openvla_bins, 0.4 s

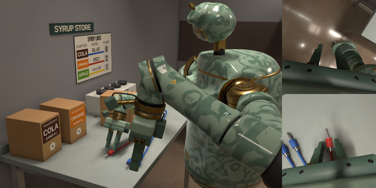R -133 234 1215, -25 96 -14, -84 -15 52, 29. L -10 156 639, -20 93 31, 17 -28 94, 35. Base. Camera 1460, 1 -96 -28

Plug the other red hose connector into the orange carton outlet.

128 143 132 128 128 128 68 128 128 128 128 128 128 82 128 128 128
